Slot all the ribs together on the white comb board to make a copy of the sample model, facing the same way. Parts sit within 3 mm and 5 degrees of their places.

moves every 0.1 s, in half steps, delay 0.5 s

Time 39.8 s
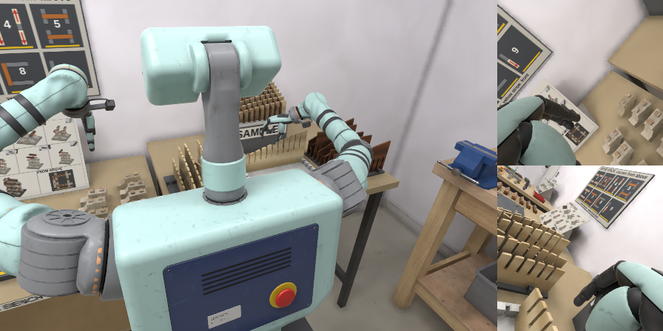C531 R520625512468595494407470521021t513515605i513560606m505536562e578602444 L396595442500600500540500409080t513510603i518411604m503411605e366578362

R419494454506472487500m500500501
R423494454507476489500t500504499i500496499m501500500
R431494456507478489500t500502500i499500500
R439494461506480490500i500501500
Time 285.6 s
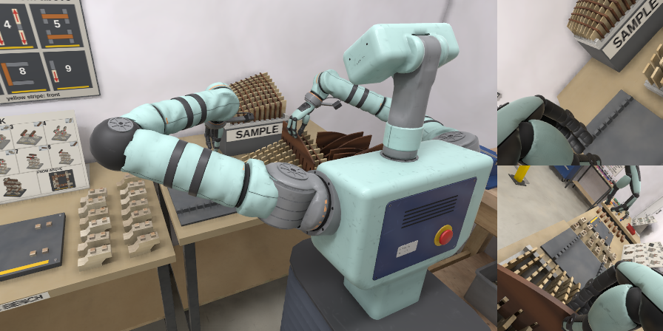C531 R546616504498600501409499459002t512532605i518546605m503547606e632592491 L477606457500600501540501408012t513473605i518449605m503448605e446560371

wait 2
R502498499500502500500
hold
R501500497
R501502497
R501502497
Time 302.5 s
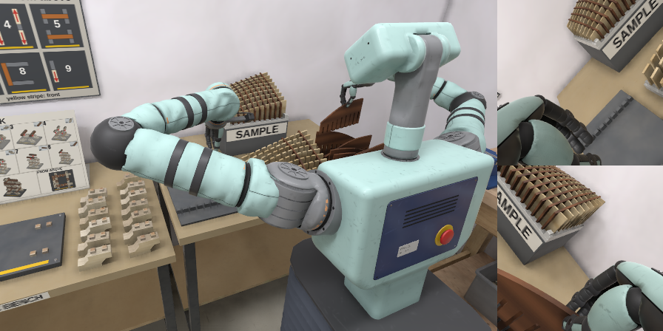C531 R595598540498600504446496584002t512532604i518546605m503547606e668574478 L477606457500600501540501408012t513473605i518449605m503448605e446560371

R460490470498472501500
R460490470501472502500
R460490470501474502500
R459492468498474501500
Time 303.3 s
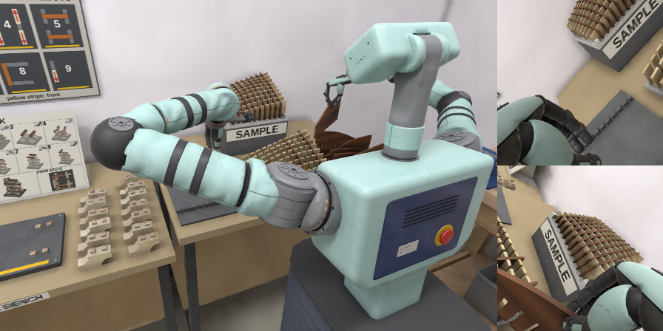C531 R577593528496600503417495556002t512531604i517546605m503547605e660576483 L477606457500600501540501408012t513473605i518449605m503448605e446560372

R459494468500472500500
R461496467500474500500
R462496469501474502500
R461498472501472502500
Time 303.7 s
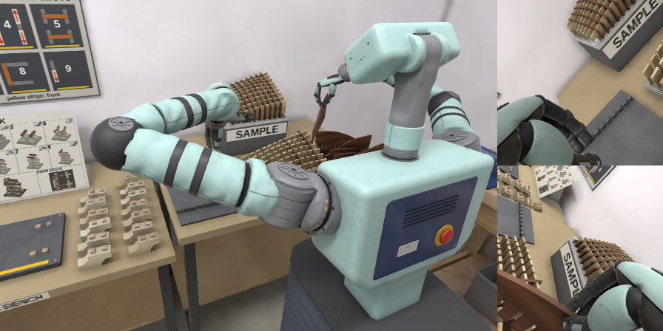C531 R568592522495600502407495537002t512531604i517546605m503547605e654577486 L477606457500600501540501408012t513473605i518449605m503448605e446560371

R461502472498472501500
R461506472498474501500
R461510472501474502500
R463516471501474502500
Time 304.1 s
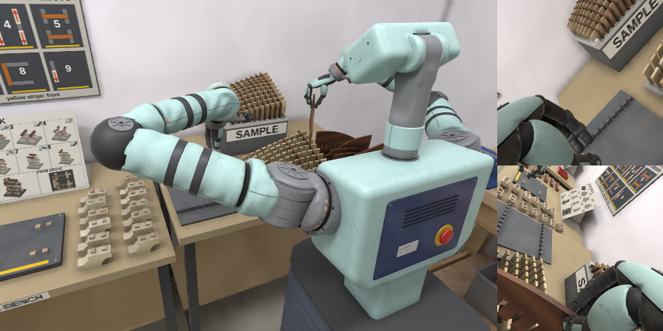C531 R558592515495600501401495516002t512531604i517546605m503547605e646578488 L477606457500600501540501408012t513473605i518449605m503448605e446560371

R466520473500476500500
R468522477500478500500
R473522476501480502500
R476522479501482502500
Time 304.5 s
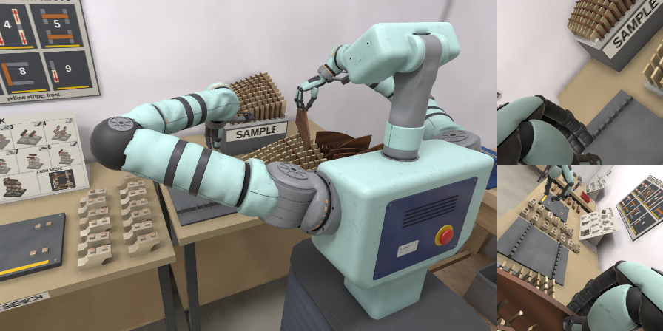C531 R549593509494600499400494495002t512531604i517546605m503547605e637580490 L477606457500600501540501408012t513473605i518449605m503448605e446560371

R481522483500486500500
R485520486500488500500
R491518489500492500500
R495514491500494500500
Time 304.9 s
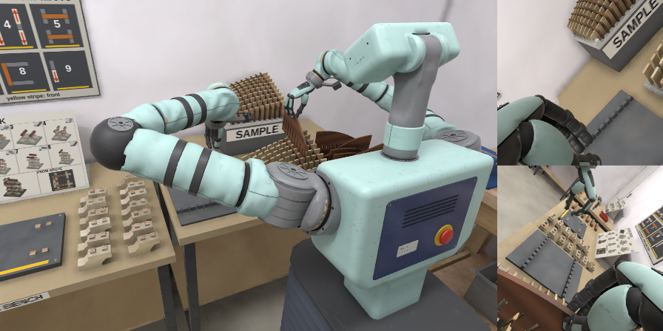C531 R541598504494600499403494477002t512531604i517546605m503547605e629584491 L477606457500600501540501408012t513473605i518449605m503448605e446560371

R497508495
R499504498
R501500497
hold
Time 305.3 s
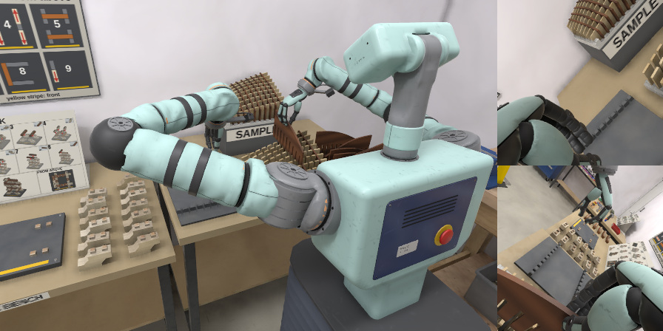C531 R536603500494600498406494465002t512531604i517546605m503547605e623588491 L477606457500600501540501408012t513473605i518449605m503448605e446560371

hold
hold
hold
hold
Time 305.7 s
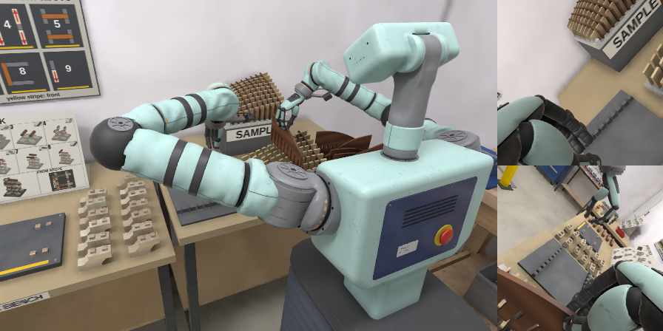C531 R534606499494600498407494463002t512531604i517546605m503547605e622589491 L477606457500600501540501408012t513473605i518449605m503448605e446560371

Rt500508498
R504498500
hold
hold
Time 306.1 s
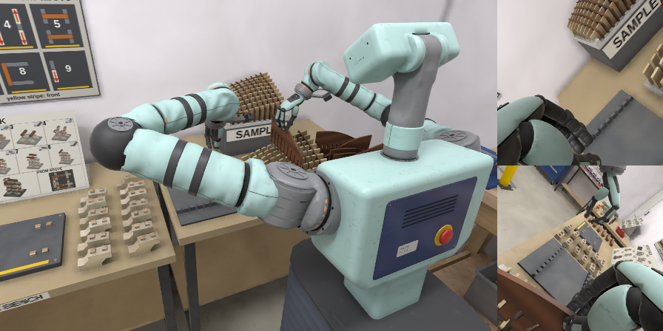C531 R534606499494600498407494463002t512531604i517546605m503547605e622590491 L477606457500600501540501408012t513473605i518449605m503448605e446560371

R503496498
hold
hold
R502498499500498500500
R502498499499498498500
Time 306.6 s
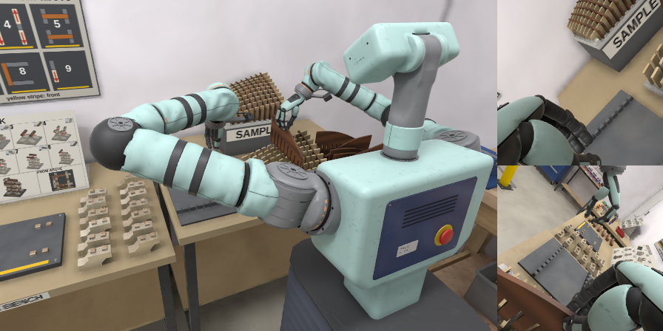C531 R535606499494600498407494463002t512531605i517546605m503547605e622590491 L477606457500600501540501408012t513473605i518449605m503448605e446560371

R502500499501500497500
R502500499501500497500
hold
R502498499499500498500
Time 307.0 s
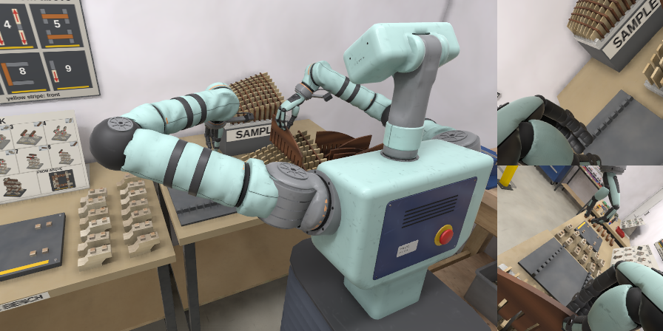C531 R535606499494600498407494463002t512531605i517546605m503547605e623590491 L477606457500600501540501408012t513473605i518449605m503448605e446560371

hold
hold
hold
R503498498502500499500
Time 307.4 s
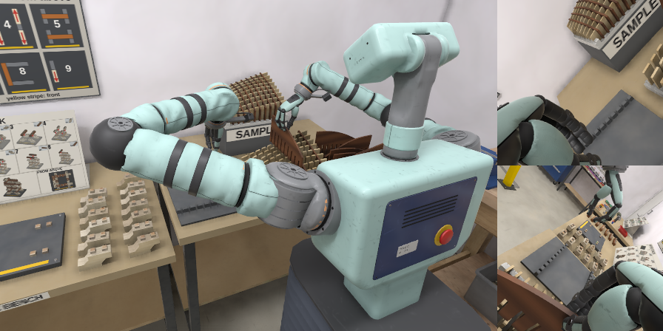C531 R535607499496600498408496462002t512531605i517546605m503547605e622589491 L477606457500600501540501408012t513473605i518449605m503448605e446560371

R505500497
R505500497
R503500498
R503500498
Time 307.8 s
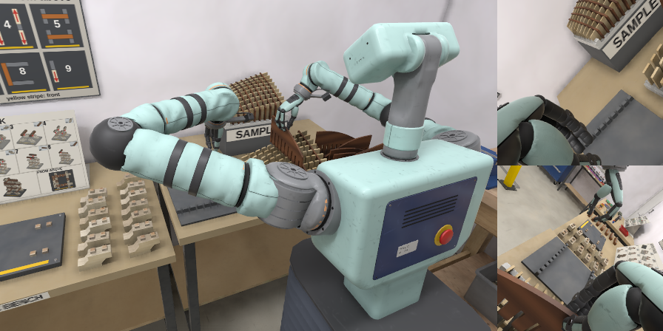C531 R535607500497600497408496462002t512531605i517546605m503547605e621589491 L477606457500600501540501408012t513473605i518449605m503448605e446560371

R503502498
R503504498
R502506499
R502506499
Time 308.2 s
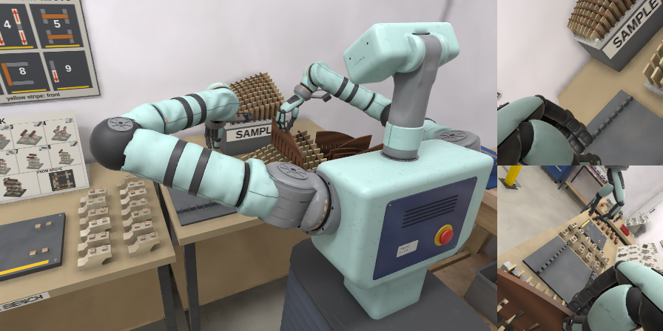C531 R535608499498600498408497462002t512531605i517546605m503547605e622589491 L477606457500600501540501408012t513473605i518449605m503448605e446560371

R501508497
R502508496
R503506498
R503506498
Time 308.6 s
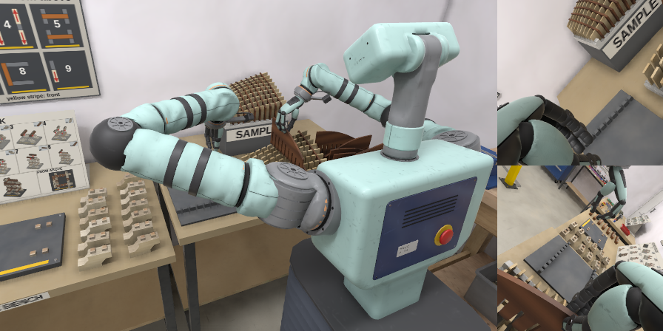C531 R535609499498600498408497462002t512531605i517546605m503547605e622590491 L477606457500600501540501408012t513473605i518449605m503448605e446560371

R502506499
R502506499
R503508498
R503508498
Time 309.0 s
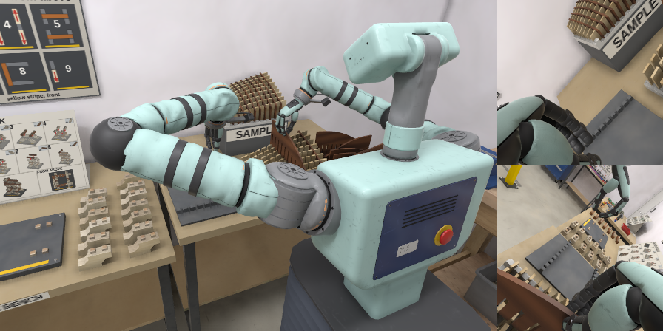C531 R535612499498600498408497462002t512531605i517546605m503547605e622592491 L477606457500600501540501408012t513473605i518449605m503448605e446560371

R502508499
R502508499
R501506497
R501506497
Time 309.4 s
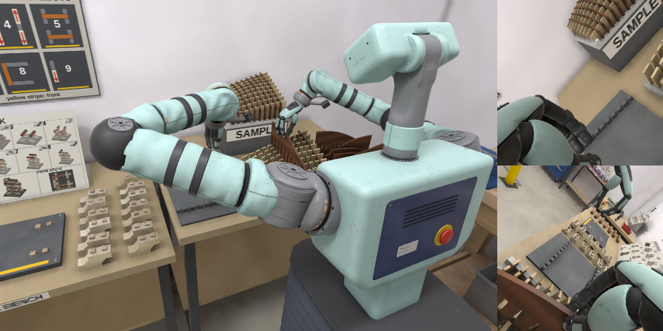C531 R535614499498600498408497462002t512531605i517546605m503547605e622593491 L477606457500600501540501408012t513473605i518449605m503448605e446560371

R503508498
R503508498
R503506498
R502506499
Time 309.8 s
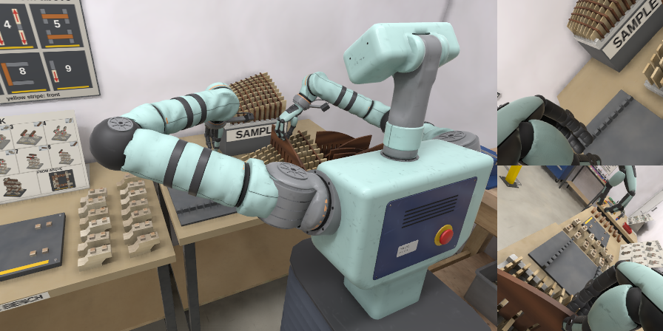C531 R535616500498600498408497462002t512531605i517546605m503547605e623594490 L477606457500600501540501408012t513473605i518449605m503448605e446560371

R502508499
R502506499
hold
hold
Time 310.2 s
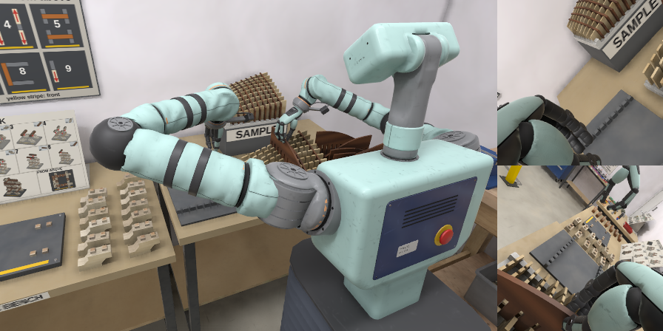C531 R535619499498600498408497462002t512531605i517546605m503547605e623596490 L477606457500600501540501408012t513473605i518449605m503448605e446560371

hold
hold
R502498496501502497500
hold
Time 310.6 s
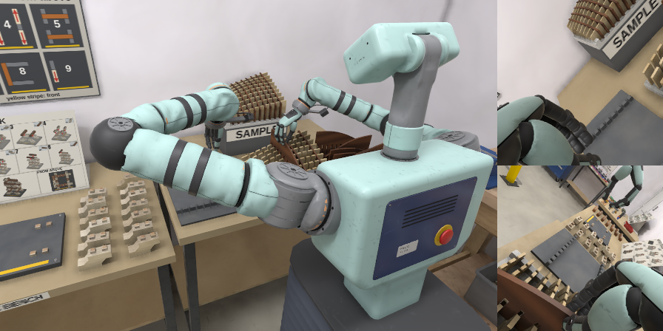C531 R535621499498600498408497462002t512531605i517546605m503547605e623597490 L477606457500600501540501408012t513473605i518449605m503448605e446560371

R502498499
R502498499
R501500497
R501500497
R503500498
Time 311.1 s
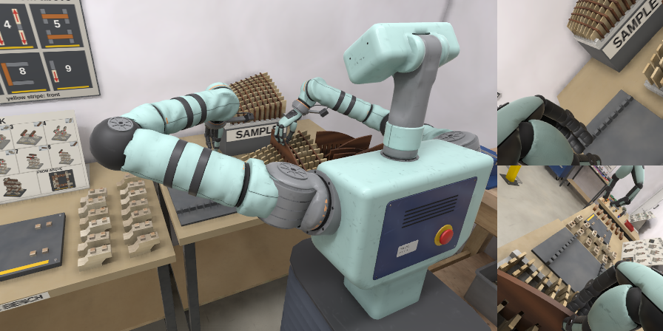C531 R535621499499600498407498463002t512531605i517546605m503547605e623597490 L477606457500600501540501408012t513473605i518449605m503448605e446560371

R503502498
R502504499
R502506499
R502506499
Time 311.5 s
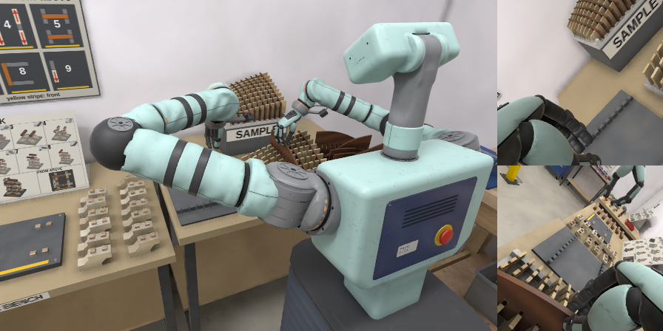C531 R535621499499600498407498463002t512531605i517546605m503547605e623597490 L477606457500600501540501408012t513473605i518449605m503448605e446560371

R503506498
R503506498
R502506499
R502506499
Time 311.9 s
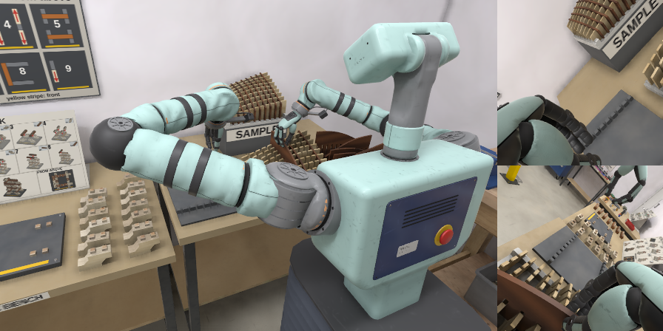C531 R535623499499600498407498463002t512531605i517546605m503547605e623598490 L477606457500600501540501408012t513473605i518449605m503448605e446560371

R502506499
R501504497
R502504496t501509497i500495498m500498499
R503506498
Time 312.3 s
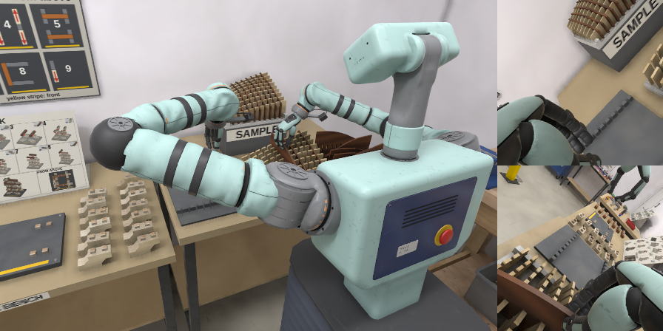C531 R535625499499600498407498463002t512531605i517546605m503547605e623599490 L477606457500600501540501408012t513473605i518449605m503448605e446560371

R503506498
R503506498
R502506499
R502506499
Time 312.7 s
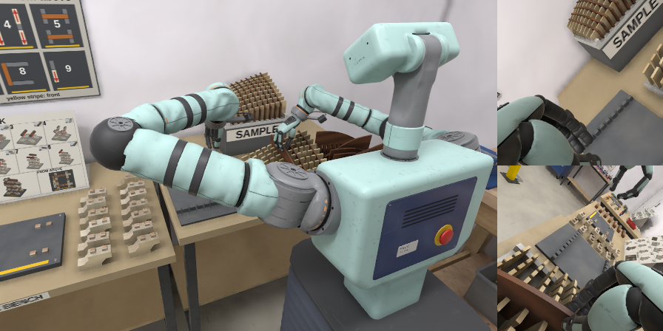C531 R535627499499600498407498463002t512531605i517546605m503547605e623600489 L477606457500600501540501408012t513473605i518449605m503448605e446560371

R502506499
R502506499
hold
R503500498
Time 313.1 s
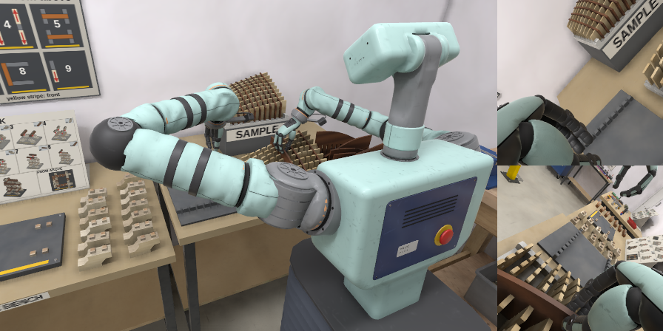C531 R535629499499600498407498463002t512532605i518546605m503547606e624602489 L477606457500600501540501408012t513473605i518449605m503448605e446560371

R503498498
hold
hold
Rt500504499i500497499m500499500
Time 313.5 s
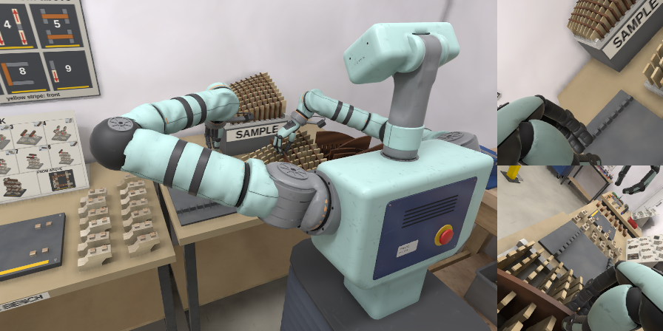C531 R535631499499600498407498463002t512532605i518546605m503547606e623603489 L477606457500600501540501408012t513473605i518449605m503448605e446560371

Rt500499500i500499500m500499500
Ri500501500m500501500
Rt500498500i500502500m500502500
Rt500498500i500503500m500503500
Rt500497500i500503500m500503500
Ri500504500m500503500
R502498499t501498500
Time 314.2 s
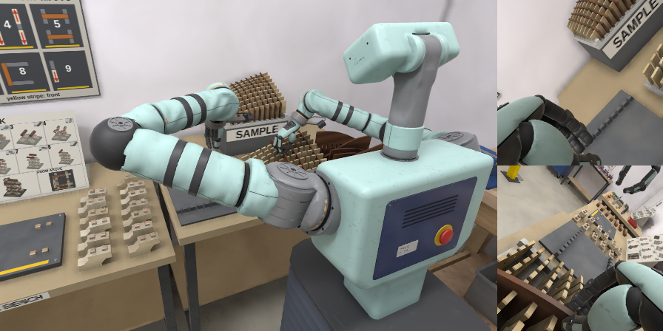C531 R535631499499600498407498463003t512531605i518547606m503547606e624603489 L477606457500600501540501408012t513473605i518449605m503448605e446560371

hold
hold
hold
hold
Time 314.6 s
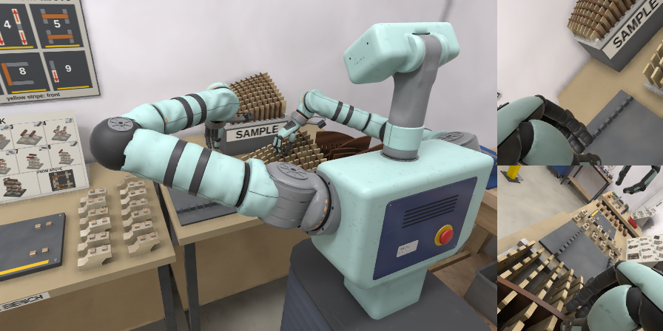C531 R535631499499600498407498463008t512529605i518549606m503550606e624603489 L477606457500600501540501408012t513473605i518449605m503448605e446560371

R502494499
hold
R502494496
R502494496
hold
R502496499
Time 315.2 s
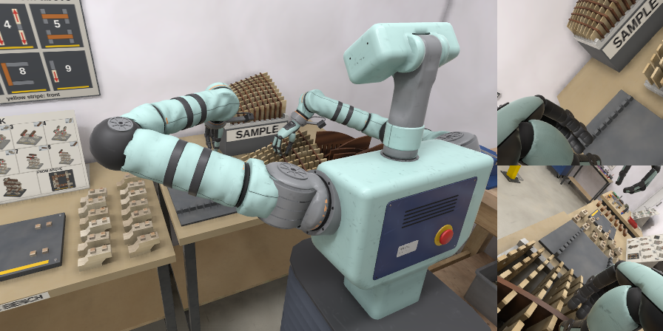C531 R535631499499600498407498463013t513527605i518552606m503552606e623603489 L477606457500600501540501408012t513473605i518449605m503448605e446560371

hold
hold
R502490499
R503484498
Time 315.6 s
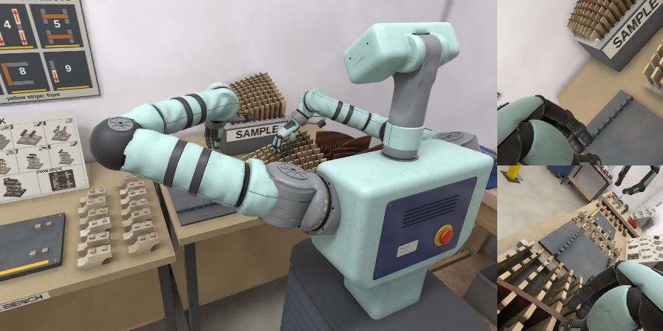C531 R535631499499600498407498463013t513527605i518552606m503552606e623603489 L477606457500600501540501408012t513473605i518449605m503448605e446560371

R506474499500502500500
R510466501500506500500
R520470507501512502500
R530476513501516502500
R539486517500522500500
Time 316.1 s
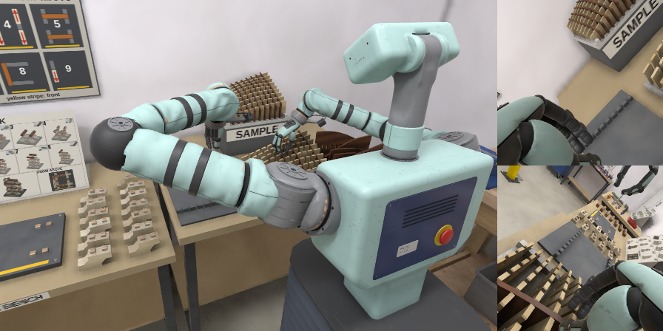C531 R535630499499600498407498463013t513527605i518552606m503552606e623602489 L477606457500600501540501408012t513473605i518449605m503448605e446560371

R546494520500526500500
R548498523500528500500
R552498526500532500500
R553498525500534500500
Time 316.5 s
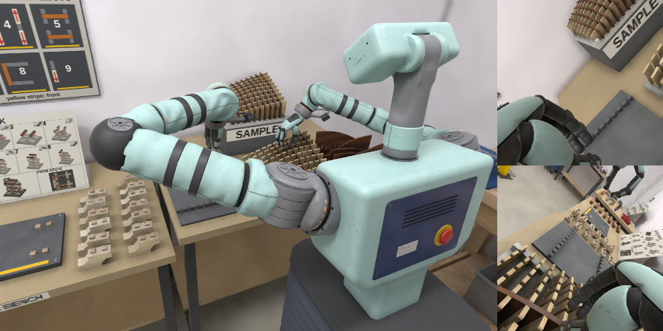C531 R538624501498600499405498469013t513527605i518552606m503552606e626599490 L477606457500600501540501408012t513473605i518449605m503448605e446560371

R555498524500532500500
R555496524500532500500
R555496524500532500500
R555496524500532500500
